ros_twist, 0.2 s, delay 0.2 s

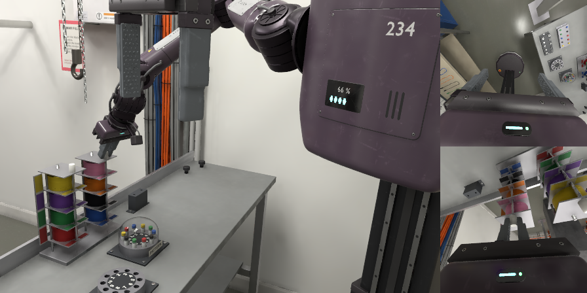R 234 -741 1068, 14 -53 -84, 97 25 0, 14. L 443 -29 1364, 0 0 -100, 0 -100 0, 110. Base. Camera 611 292 1424, -59 -76 -29, -80 60 6

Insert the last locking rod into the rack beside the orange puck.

right_twist: {linear: {x: 0.000, y: -0.002, z: -0.001}, angular: {x: -0.01, y: 0.01, z: 0.00}}
right_gripper: {position: 0.034}
left_twist: {linear: {x: 0.000, y: -0.002, z: 0.000}, angular: {x: 0.00, y: 0.00, z: 0.00}}
left_gripper: {position: 0.110}
cmd_vel: {linear: {x: 0.000, y: 0.000}, angular: {z: 0.00}}
